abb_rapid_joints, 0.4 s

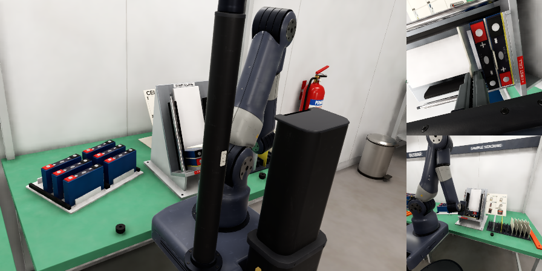R joints 74 30 138 101 61 -76, 316 -193 201, 90 -2 -43, -43 1 -90, 2. Torso joints 506. Base. Camera -506 548 704, 71 -58 -40, -60 -80 8
MoveAbsJ [73.9,29.6,138.0,101.2,61.5,-76.4], vmax, fine, tool0;
g_MoveTo 1.8;
Set_torso [505.5];
Set_base [0.0,0.0,0.0];

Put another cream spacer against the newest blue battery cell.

MoveAbsJ [67.2,34.6,136.0,109.7,61.1,-80.2], vmax, fine, tool0;
g_MoveTo 0.0;
